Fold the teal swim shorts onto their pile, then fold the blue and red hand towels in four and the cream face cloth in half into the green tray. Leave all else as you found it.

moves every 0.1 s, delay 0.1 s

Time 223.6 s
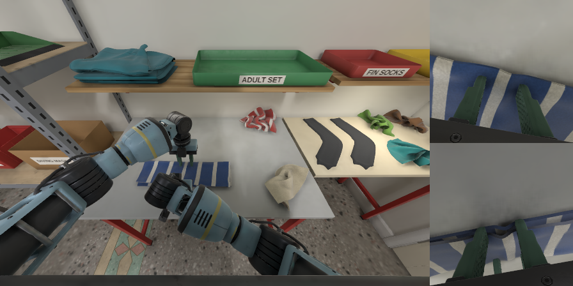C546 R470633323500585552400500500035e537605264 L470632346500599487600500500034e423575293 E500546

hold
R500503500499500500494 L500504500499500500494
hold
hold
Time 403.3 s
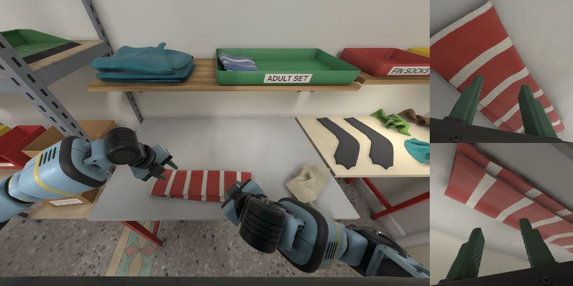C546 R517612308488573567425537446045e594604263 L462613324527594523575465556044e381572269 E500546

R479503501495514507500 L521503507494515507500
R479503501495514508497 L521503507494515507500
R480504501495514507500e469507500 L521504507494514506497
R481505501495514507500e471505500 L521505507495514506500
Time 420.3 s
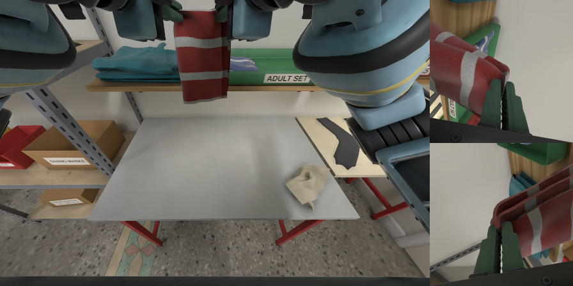C546 R505502345464528589500596471005e580539299 L484502344533528590500404530004e403531292 E500546

R500477503508499501500 L501477504508500500500
R501478503507500500500 L501478504507500500500
R500479503507500500500 L500478504507500500500
R500481502506500500500 L500480503506500500500
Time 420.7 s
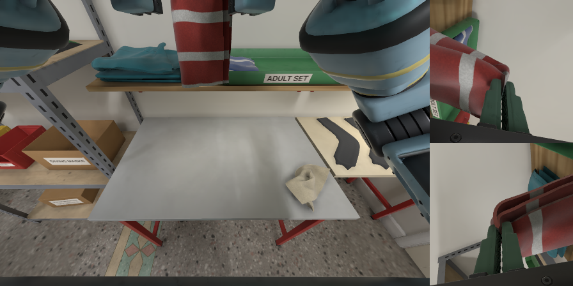C546 R506491346464518592500598481005e580535299 L485492346533518593500402519004e405528292 E500546

R500489501504500500500 L500488502504500500500
R500496500
hold
hold
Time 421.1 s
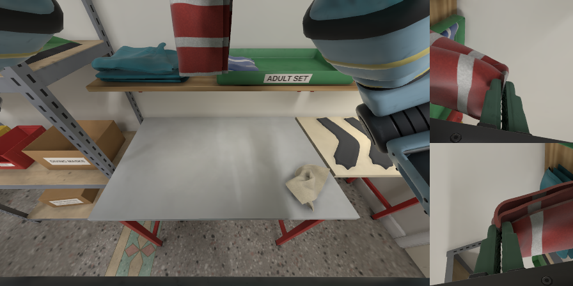C546 R506486347464513592500599486005e580533299 L485486347533513594500401514004e405526292 E500546

hold
hold
hold
hold
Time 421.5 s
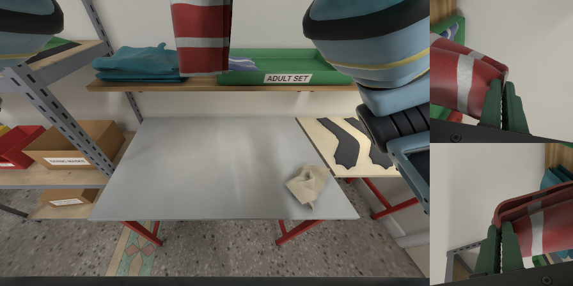C546 R506486347464513592500599486005e580533299 L485486347533513594500401514004e405526292 E500546

hold
hold
B501498500
B502495500
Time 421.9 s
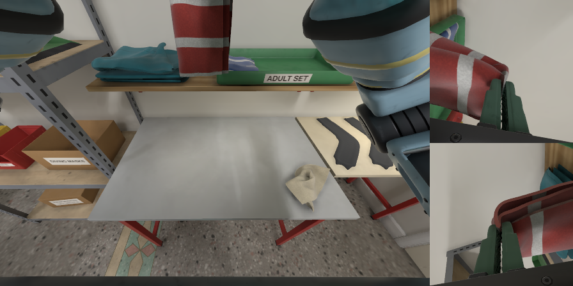C546 R506486347464513592500599486005e580533299 L485486347533513594500401514004e405526292 E500546

B504490500
B506486500
B508481500
B510477500
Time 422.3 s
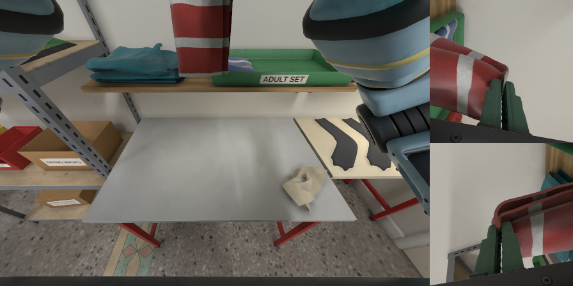C546 R506486347464513592500599486005e579533299 L485486347533513594500401514004e404526292 E500546

B511474500
B512471500
B513468500
B515466501
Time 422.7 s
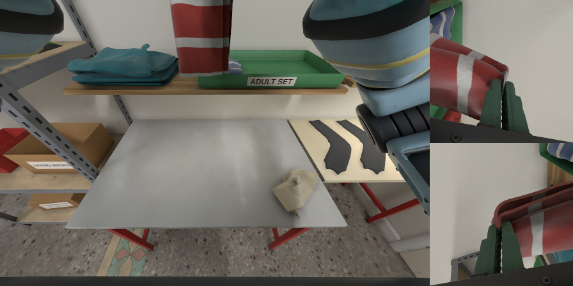C546 R506486347464513592500599486005e578533298 L485486347533513594500401514004e404526291 E500546

B516465501
B516464500
B515463500
B515462500
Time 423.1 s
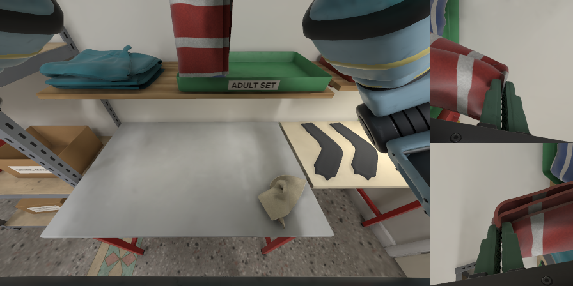C546 R506486347464513592500599486004e578533298 L485487347533513594500401514004e403526291 E500546

B516463500
B516464500
B514466500
B513468501
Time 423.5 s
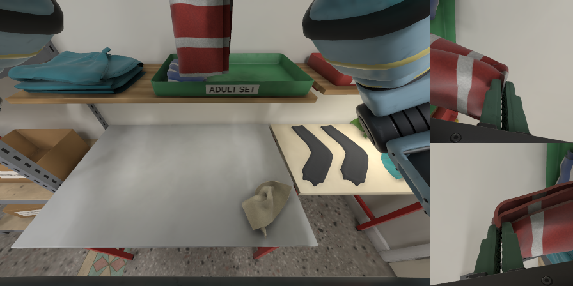C546 R506486347464513592500599486004e578533298 L485487347533513594500401514004e403526291 E500546

B512471501
B511475500
B510478500
B508482500
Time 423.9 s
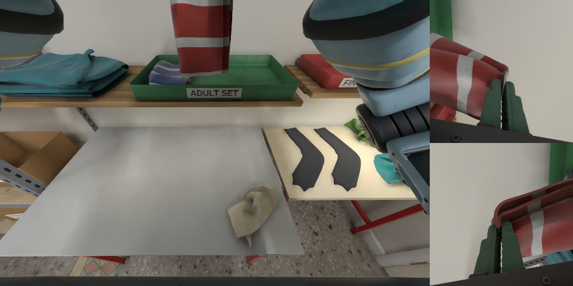C546 R506486347464513592500599486004e578533298 L485486347533513594500401514004e404526291 E500546

B506486500
B504490500
hold
hold
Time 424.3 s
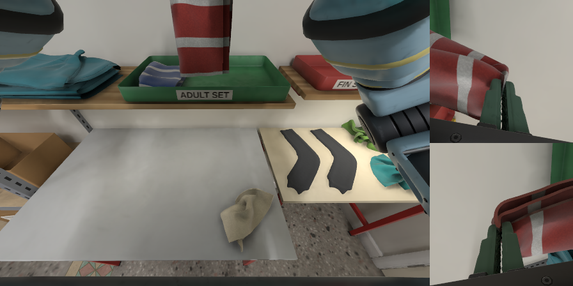C546 R505486347464513592500599486004e579533299 L485486347533513594500401514004e405526292 E500546

hold
hold
hold
hold
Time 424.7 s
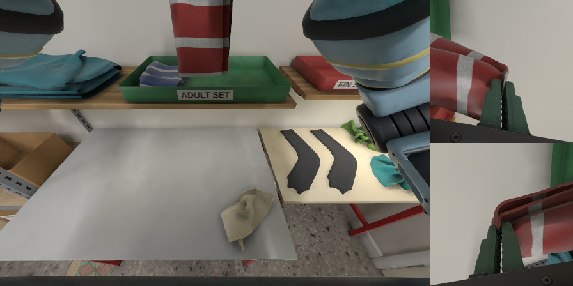C546 R506486347464513592500599486004e580533299 L485486347533513594500401514004e405526292 E500546

hold
hold
hold
hold
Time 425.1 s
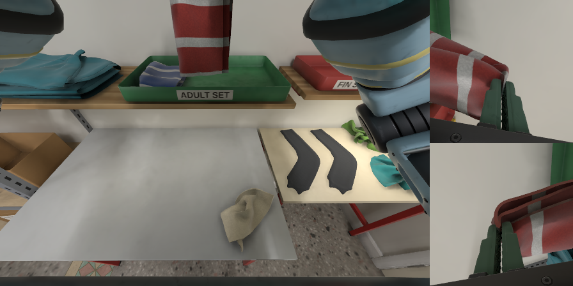C546 R506486347464513592500599486004e580533299 L485486347533513594500401514004e405526292 E500546

hold
hold
hold
hold
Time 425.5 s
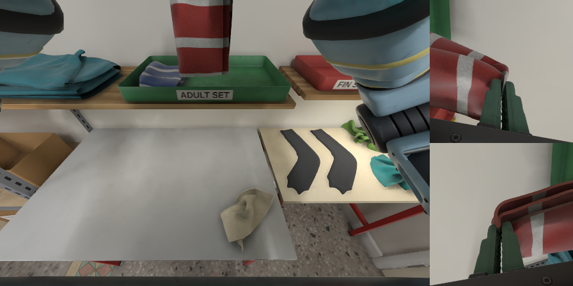C546 R506486347464513592500599486004e580533299 L485486347533513594500401514004e405526292 E500546

hold
hold
hold
hold
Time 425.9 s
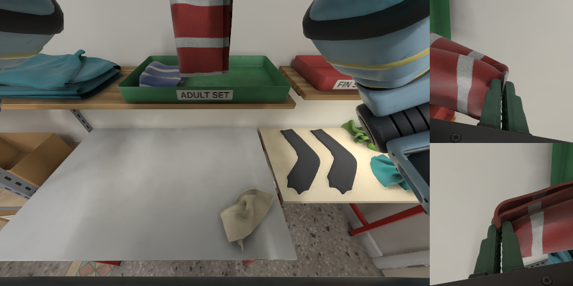C546 R506486347464513592500599486004e580533299 L485486347533513594500401514004e405526292 E500546

hold
hold
hold
hold
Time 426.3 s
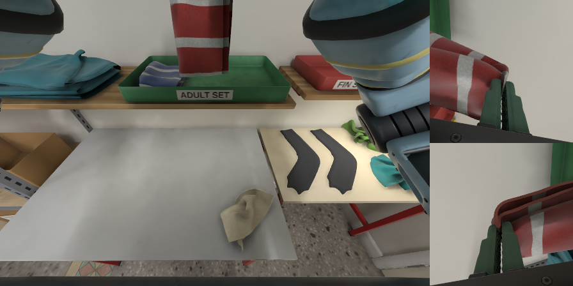C546 R506486347464513592500599486004e580533299 L485486347533513594500401514004e405526292 E500546

hold
R500500506500500500500 L500500506500500500500
R501500512 L501500512
R501501516499500500500 L502501516499500500500
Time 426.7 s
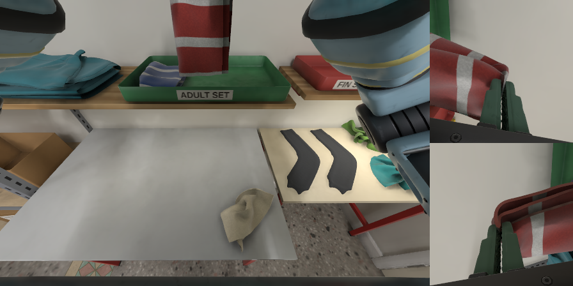C546 R506486348464513592500599486004e580533299 L485486349533513594500401514004e406526292 E500546

R502501517 L502501517
R502501516499500500500 L502500517499500500500
R502501517 L501501517
R501501518499500500500 L501501517500500500500
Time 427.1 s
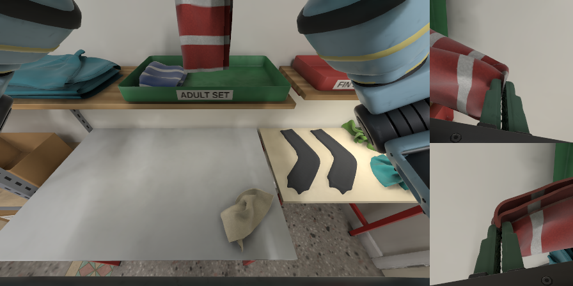C546 R506487356464515592500599484005e579533299 L486487356533516593500401516004e408526293 E500546

R501502518 L501502518499500500500
R501502519499500500500 L501502519
R501502519 L501502520499500500500
R501502519499500500500 L501502520499500500500
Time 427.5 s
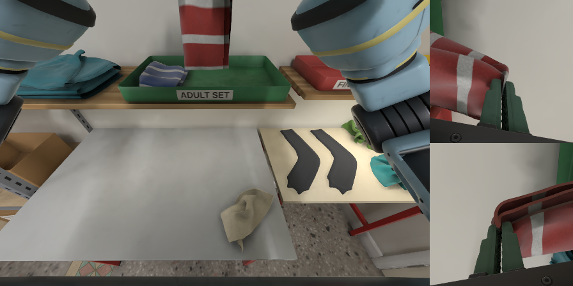C546 R507487364464517592500598482005e578533299 L486488364533517593500402518004e411527294 E500546

R501503520499500500500 L501502520499500500500
R500503521499500500500 L501503521499500500500
R500503522499501500500 L500503522498500500500
R500503523498501500500 L500504522
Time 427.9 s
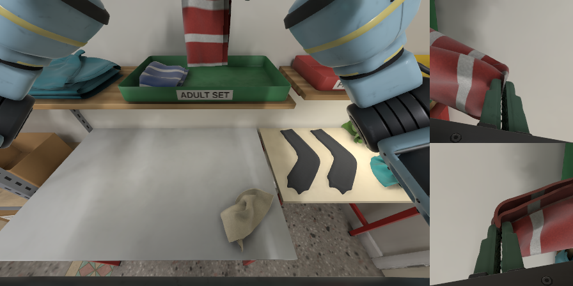C546 R507489373464519591500598480005e576533300 L487489373533519593500402520004e414527295 E500546

R500504523498500500500 L500504522499500500500
R501505523 L500505524498500500500
R501506523498500500500 L500505524498500500500
R500507524498500500500 L500506524498500500500
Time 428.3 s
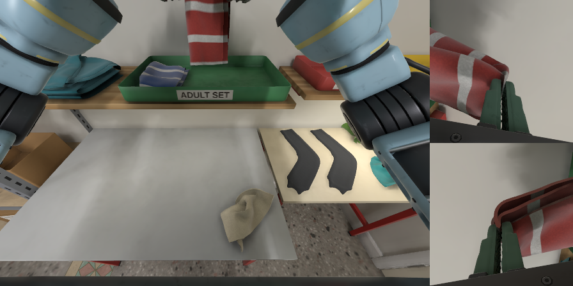C546 R507491384465521591500597477005e572531300 L486490384533522592501403523004e419526297 E500546

R500508524498500500500 L500508523
R500509523498500500500 L500509523498500500500
R500510521498500500500 L500511522
R500513520497500500500 L500513519497500499500
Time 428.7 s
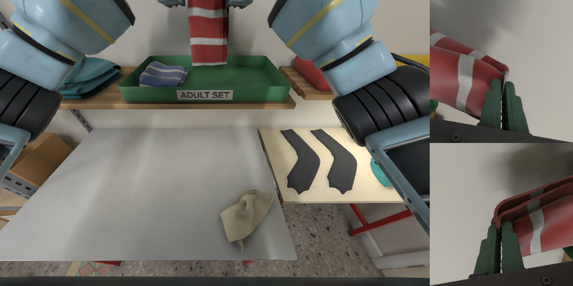C546 R507494394464524590500597474005e567529300 L487494394533525591501403526004e425525298 E500546

R501516518497500500500 L500516517496500500500
R500518509497500500500 L500518509496500500500
R500519499496500500500 L500519499496500500500
R500519489495500500500 L499519489495500500500
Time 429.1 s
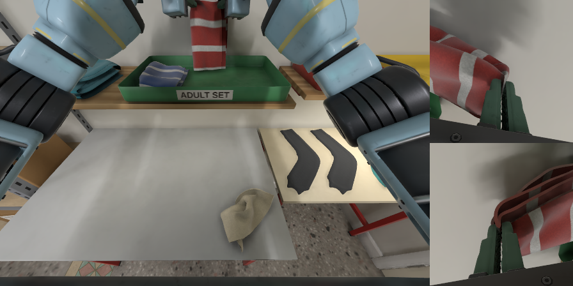C546 R507501400464528589500595470004e564529300 L487501400533529590500405531004e429526299 E500546

R500518482494500500500 L499518483494500500500e485508499
R500518481493500500500 L500517481494500500500e484505498
R501517482493500500500 L500517481493500500500e487507498
R500516482493500500500 L500517482492500500500
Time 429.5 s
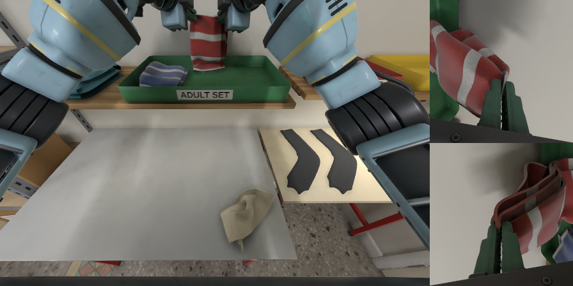C546 R507509393464536586500592462004e568536300 L487509392533536587500408538004e423530298 E500546

R500517482492500500500 L500517483492500500500
R500516482492500500500 L501516482493500500500
R500516483493500500500 L500516483493500500500
R500516483493500500500 L500515483493500500500
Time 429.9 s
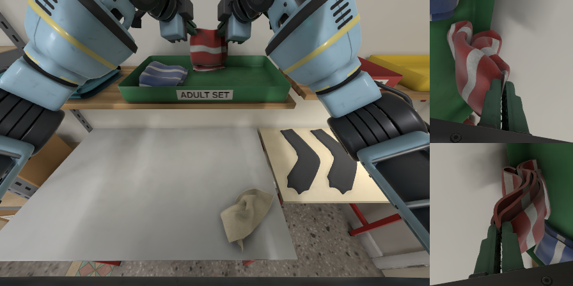C546 R507516385464544582500588452004e572540300 L487516385533545583500412548004e419533298 E500546

R500515484493500500500 L500514484494500500500
R500514484494500500500 L500515484494500500500
R500514484494500500500 L500515484493500500500
R500514485494500500500 L500514484494501500500
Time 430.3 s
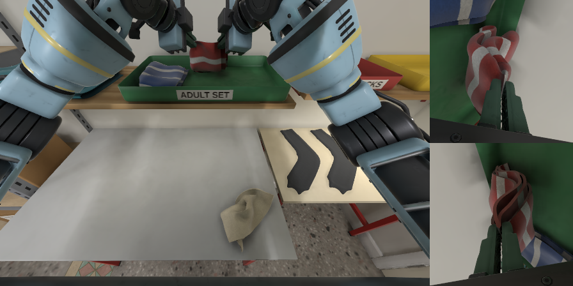C546 R507523377464551578499583445004e574543300 L487523378533552579500417555004e416536297 E500546

R500514485494500500500 L500514485494501500500
R500514486494500500500 L500514486494500501500
R500513486494500500500 L501513487494500500500
R500513487494500500500e505502499 L501513487494500500500
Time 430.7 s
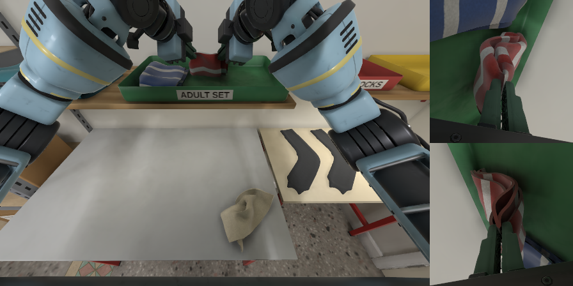C546 R507529371464558574499579438004e576547300 L487529371533559574501421562004e414539297 E500546

R500513488494500500500e504502499 L500512488494500500500
R500512488494500500500 L500512488494500500500
R500512489494500500500 L500512488494500500500
R500510489495500500500 L499511489495500500500
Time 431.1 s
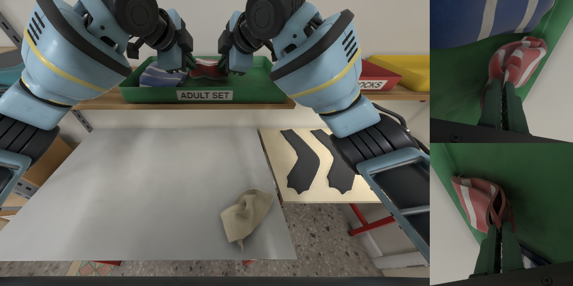C546 R507534366464563569499573432004e578549299 L487534366533565569500427568004e412541296 E500546

R500510490495500499500 L500509491496500500500
R500506494 L500506494497500500500
hold
hold
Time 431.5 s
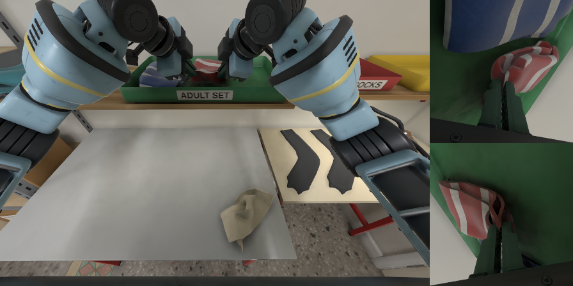C546 R507538362465567565500570428004e578551299 L486538363533568566500430572004e411542296 E500546

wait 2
L500500500499500500500
R499500500
hold
R499500500
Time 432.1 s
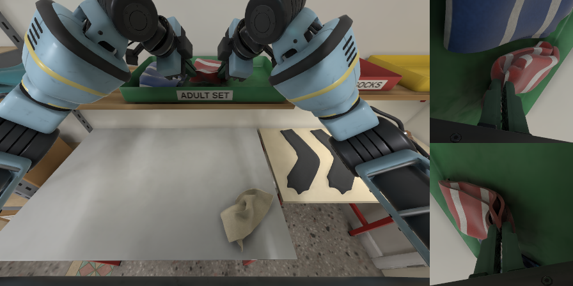C546 R507538362465567565500570428004e578551299 L486538363533568565500431572004e411542296 E500546

hold
hold
R500493503501500500500 L501493503501500500500
R500487507502500500500 L501487507503500500500
R500483509504500500500 L500483510504500500500
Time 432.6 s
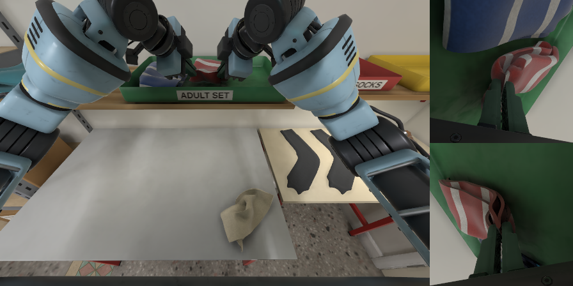C546 R507537363465567566500570429004e577550299 L486537363533568566500430572004e412542296 E500546

R500483511505500500500 L499482511505500500500
R500480512505500500500 L500480512505500500500
R500480513505500500500 L500480512505500500500
R500478513506500500500 L500478513506500500500
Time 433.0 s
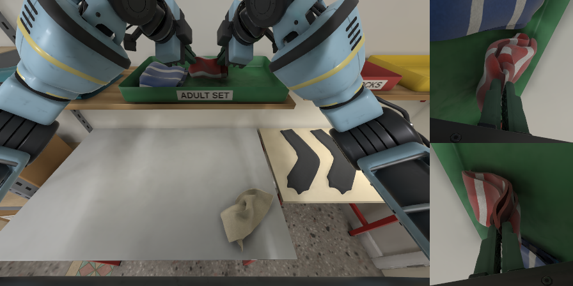C546 R507529368465562570500575433004e576545300 L486529368533563570500425567004e414538297 E500546

R500478514506500500500 L500478514506500500500
R500477515506500500500 L500477515507500500500
R500476516507500500500 L500476516507500500500
R500475517508500500500 L500476517507500500500
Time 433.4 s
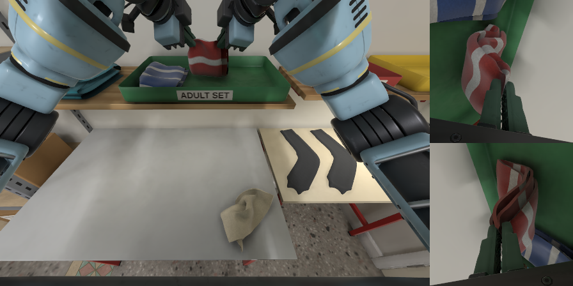C546 R507519374465556575500580440004e573539300 L487519374533557576501420560004e417534297 E500546

R500476517507500500500 L500475517507500500500e506486499
R500477517507500500500 L500476517507500500500
R500477518507500500500 L500477518507500500500
R500481519507500500500 L500481519507500500500
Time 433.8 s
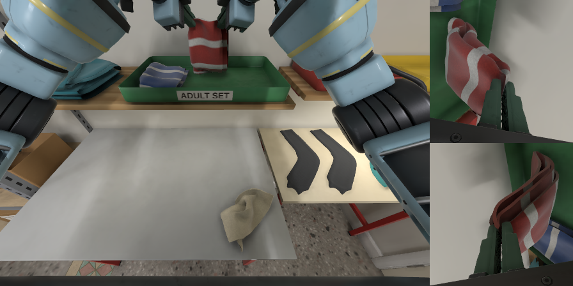C546 R507509381465549580500585448004e570533300 L487509381533549580501415552004e421528297 E500546

R500482519507500500500 L500483519507500500500
R500486520506500500500 L499485520506499499500
R500487520505500500500 L500487520505499499500
R501489520504500500500 L500489520504500500500
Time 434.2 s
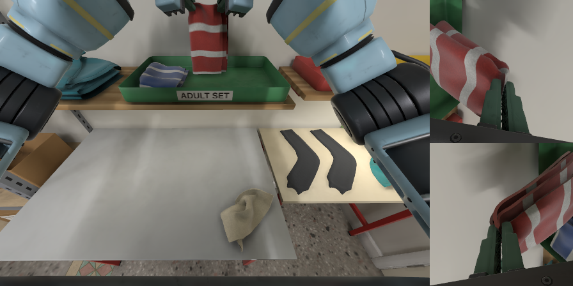C546 R507501390465541584500590456004e565528300 L487501390533542585500410544004e426524298 E500546

R500490519504500500500 L500490519504500500500
R500492518504500500500 L500492518504500500500
R500493516504500501500 L500494516504500500500
R500496510 L500496510
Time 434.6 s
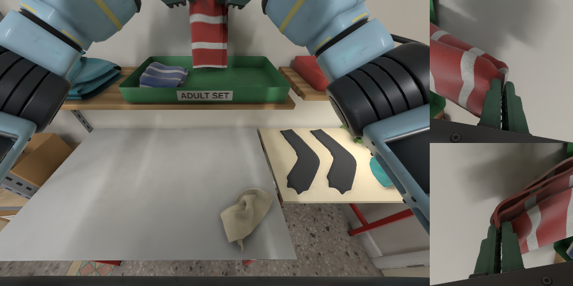C546 R507497398465537586500592460004e559522298 L487497399533538587500408540004e433520298 E500546

hold
hold
hold
hold
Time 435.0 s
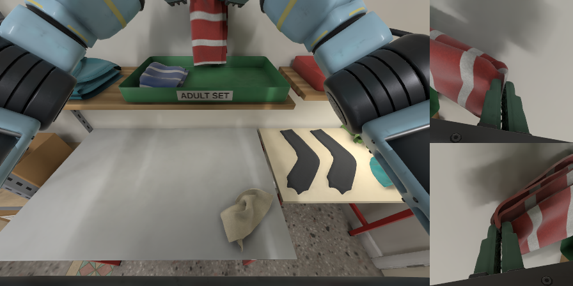C546 R507496401464535587499593462004e557520298 L487496401533536587500407538004e436519298 E500546

hold
hold
L500500500501500500500
hold
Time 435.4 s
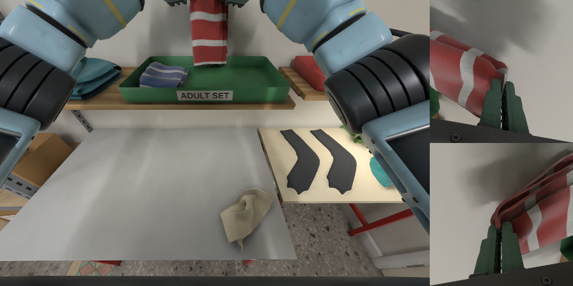C546 R507496401464535587499593462004e557520298 L487496401533536587500407538004e436519298 E500546

hold
hold
R500499500
hold
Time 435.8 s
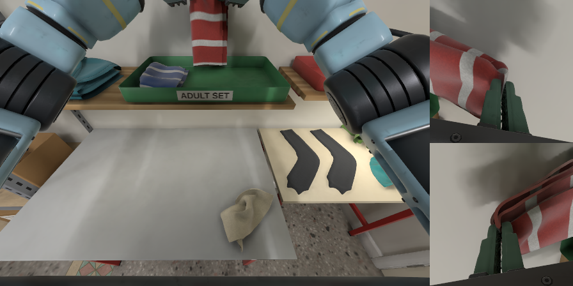C546 R507496401464535587499593462004e557520298 L487496401533535588500407537004e435519298 E500546

hold
hold
hold
hold
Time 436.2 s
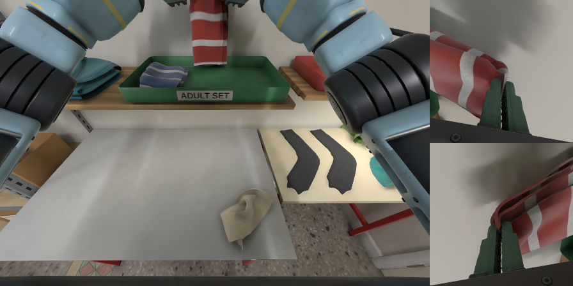C546 R507496401464535586499593462004e557520298 L487496401533535587500407537004e435519298 E500546

hold
hold
hold
hold
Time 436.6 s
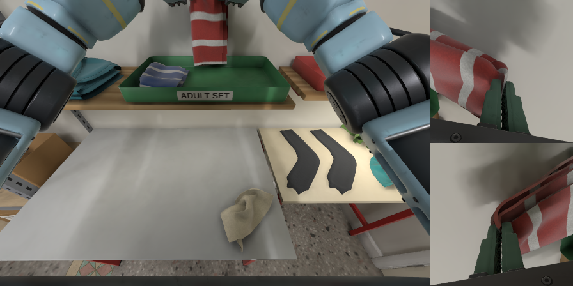C546 R507496401464535587499593462004e557520298 L487496401533535587500407537004e435519298 E500546

hold
hold
hold
hold
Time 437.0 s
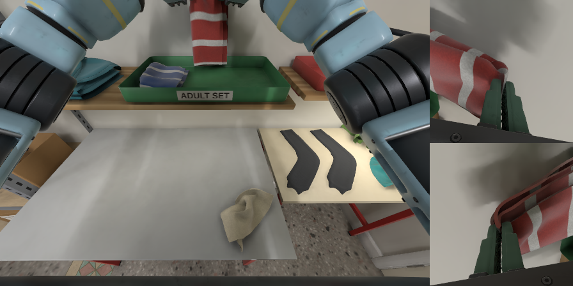C546 R507496401464535587499593462004e557520298 L487496401533535587500407537004e435519298 E500546

hold
hold
hold
hold
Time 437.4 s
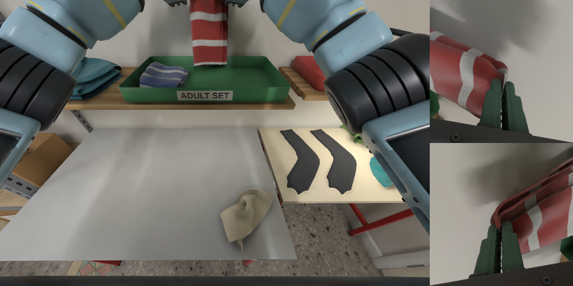C546 R507496401464535587499593462004e557520298 L487496401533535587500407537004e435519298 E500546

hold
hold
hold
R499505504 L499505504
